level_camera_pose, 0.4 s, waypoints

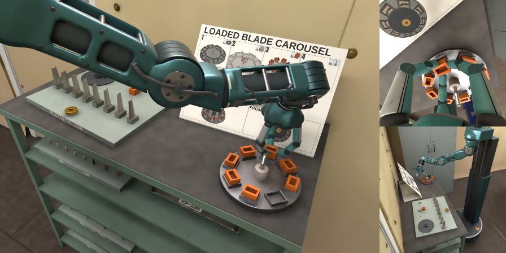R 234 469 549, 0 100 0, 2 0 -100, 26, tips 0 -21 152, 17 10 152, -19 11 151. Base. Camera 523, 2 59 80, 100 -4 0
R559617387500600500502500400026t500500500i500500500m500500500 B500500500

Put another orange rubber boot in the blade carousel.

R558620387500600500502500400010t500510496i490494496m511490494
